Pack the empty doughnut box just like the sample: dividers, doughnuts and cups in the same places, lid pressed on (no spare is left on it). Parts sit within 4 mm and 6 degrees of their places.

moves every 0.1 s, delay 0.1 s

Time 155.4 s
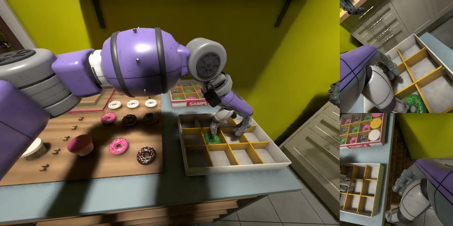C541 R602535305435561454498559581039t515520624i521574625m504574625r488575622e621526243 L536562305500600500400500495054t515488625i523419626m507419625r490460566e437520293

L464496491t500502500i500498500m500498500
L463499491499499500500m500498500
L464500491t500503500i500497500m500497500e464500488
L464499490
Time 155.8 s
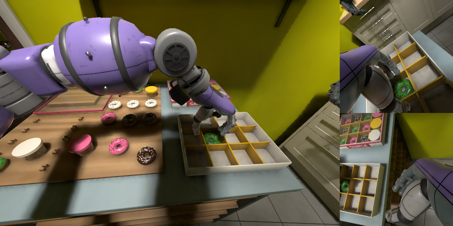C541 R602535305435561454498559581039t515520624i521574625m504574625r488575622e621525242 L521560301500600500400500494058t515489625i523417626m507416625r490460566e422520289

L464498490t500503500i500497500m500498500
L463499490
L463499491t500503500i500498500m500498500
L463499491499499500500e467502479
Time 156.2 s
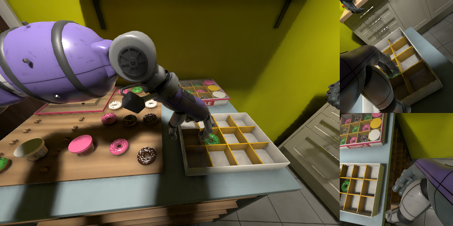C541 R602535305435561454498559581039t515520624i521574625m504574625r488575622e621526242 L505561297500600500400500494064t515492625i523414626m507414625r490460566e407523282

L463499491t500503500i500498500m500497500
L463500492i500498500
L464501492
L470508493
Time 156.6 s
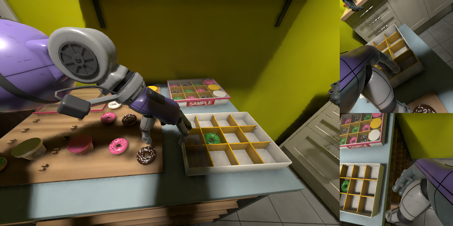C541 R602534305435561454498559581039t515520624i521574625m504574625r488575622e621526243 L489559293501600500400501493069t515495625i524411626m507411625r490460566e393524271

L478514495e484506482
L486514497
L493510498
L497506499
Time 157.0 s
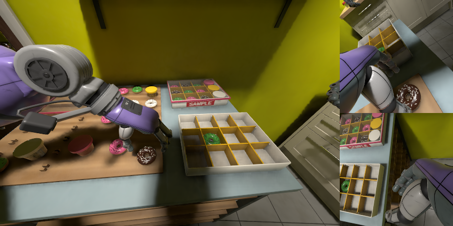C541 R602535305435561454498559581039t515520624i521574625m504574625r488575622e621526243 L481565291501600499400500493070t515496625i524411626m507411625r490460566e388527265

hold
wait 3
L500501500
L500502500m500501500
L500504500500499501500t500495500i500502500m500503500r500499498
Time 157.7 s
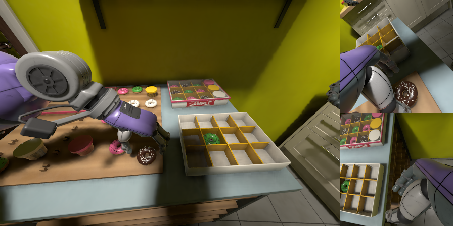C541 R602535305435561454498559581039t515520624i521574625m504574625r488575622e621526243 L480566291500600499400500493070t515496625i524411626m507411625r490460566e388527265

L500505501t500501500i500499500m500501500r500499500
L500505500t500496500i500502500m500502500r500500499
L500505500501500500500t500501500i500499500m500499500r500500501
L500505500i500500499
